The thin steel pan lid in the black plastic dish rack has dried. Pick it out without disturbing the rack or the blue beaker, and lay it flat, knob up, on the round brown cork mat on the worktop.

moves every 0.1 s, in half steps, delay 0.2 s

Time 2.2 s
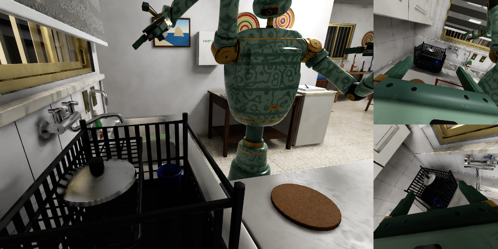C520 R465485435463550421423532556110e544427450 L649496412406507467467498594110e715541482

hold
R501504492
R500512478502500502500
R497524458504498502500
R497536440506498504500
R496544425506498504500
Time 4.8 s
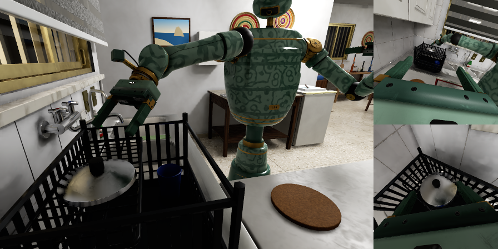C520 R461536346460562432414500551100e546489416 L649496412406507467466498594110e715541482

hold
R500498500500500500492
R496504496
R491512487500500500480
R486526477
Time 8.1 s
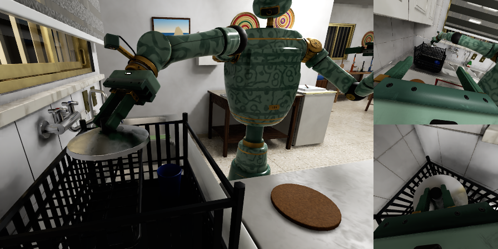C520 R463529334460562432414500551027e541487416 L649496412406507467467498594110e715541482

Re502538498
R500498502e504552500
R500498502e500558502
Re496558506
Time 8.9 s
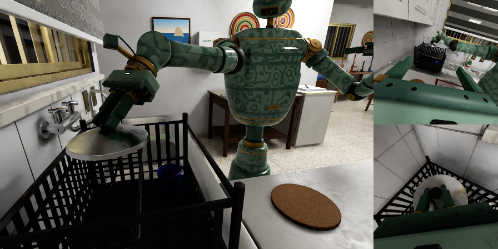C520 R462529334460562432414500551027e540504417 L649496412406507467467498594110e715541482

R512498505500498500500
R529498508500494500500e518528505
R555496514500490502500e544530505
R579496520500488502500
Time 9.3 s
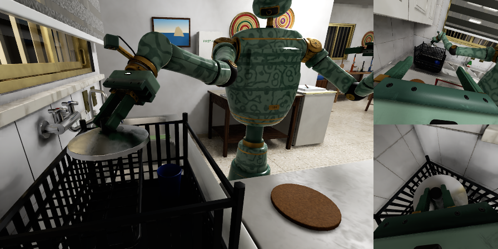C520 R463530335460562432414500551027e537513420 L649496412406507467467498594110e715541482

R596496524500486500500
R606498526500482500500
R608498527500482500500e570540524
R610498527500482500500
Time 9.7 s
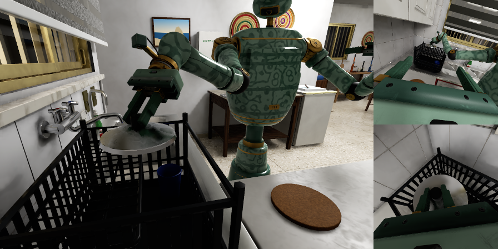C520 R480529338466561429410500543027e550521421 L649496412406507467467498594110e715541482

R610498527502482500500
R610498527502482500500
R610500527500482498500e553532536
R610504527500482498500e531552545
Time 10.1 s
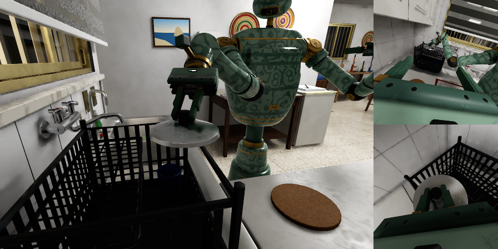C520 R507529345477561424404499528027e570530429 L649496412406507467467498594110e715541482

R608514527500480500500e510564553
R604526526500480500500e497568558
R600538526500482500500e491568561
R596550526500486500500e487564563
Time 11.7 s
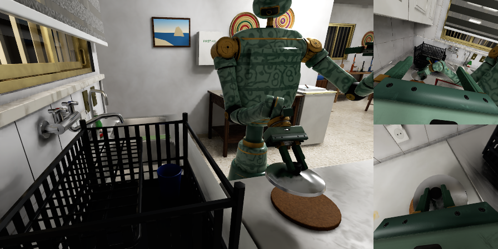C520 R585579363510562422401500488027e561566474 L649496412406507467467498594110e715541482

R529558508e502502506
R522542506e492500499
R510528503e488500495
R502516500
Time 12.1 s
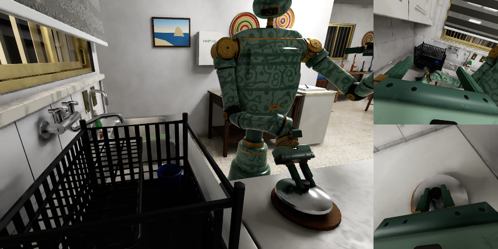C520 R594593366511562422401500486027e561567476 L649496412406507467467498594110e715541482

R498510500
R498508502
R500504502
hold
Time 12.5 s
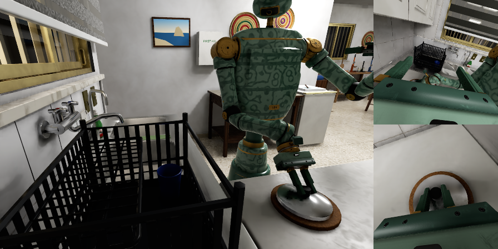C520 R595599366511562422401500486027e560567475 L649496412406507467467498594110e715541482

hold
R500502500500498500525
hold
hold
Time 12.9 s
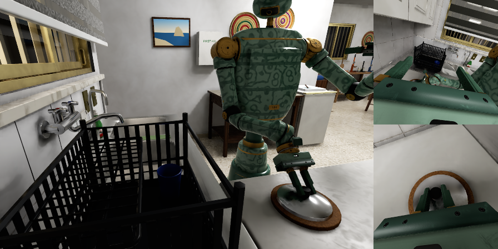C520 R596599366512561422401500486027e560567475 L649496412406507467467498594110e715541482

hold
R498492504500500500524
R497472514
R496452528500500500507
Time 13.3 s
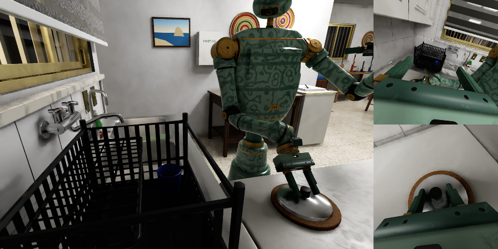C520 R595599366512562422401500485066e560567475 L649496412406507467467498594110e715541482

R494434546
R491426558500500500505
R491428565
R491436563
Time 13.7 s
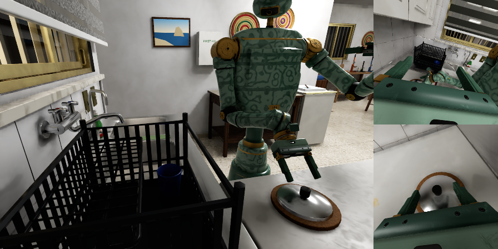C520 R594585375512561422401500485088e557568482 L649496412406507467467498594110e715541482

R492452550
R493468534
R495484516
R498496504500502502505
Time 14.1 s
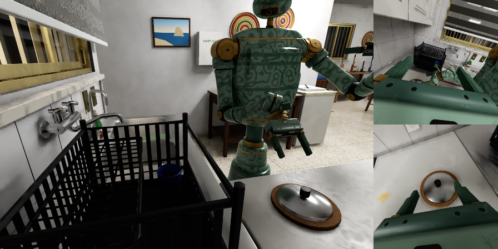C520 R593575386512561422401501485088e555569488 L649496413406506467467498594110e715541482

R500500500
R500500500500500500500
R500498500500500500497
R500498500500500500500
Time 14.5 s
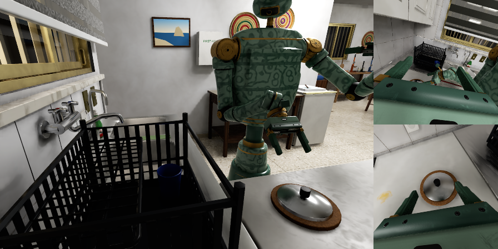C520 R592574387511561422401500486093e555569489 L649496412406507467467498594110e715541482

hold
hold
hold
hold
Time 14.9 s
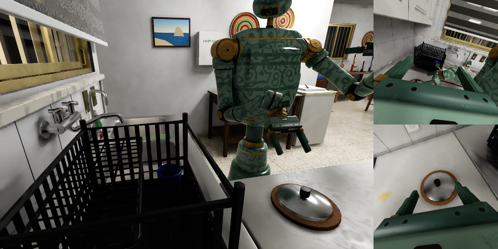C520 R592574387511562422401500485090e555569489 L649496412406507467467498594110e715541482

hold
hold
hold
hold
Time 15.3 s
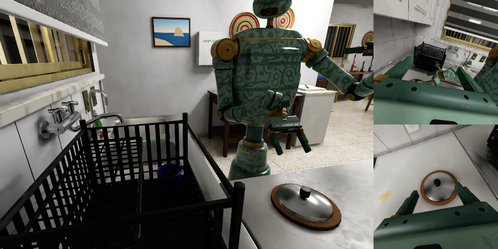C520 R592574387511562422401500485090e555569489 L649496412406507467467498594110e715541482

hold
hold
hold
hold
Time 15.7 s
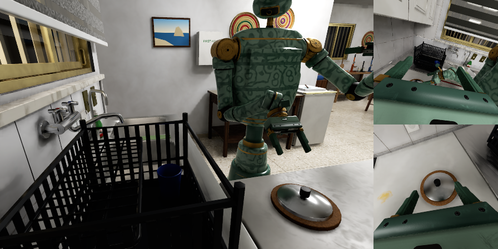C520 R592574387511562422401500485090e555569489 L649496412406507467467498594110e715541482

done
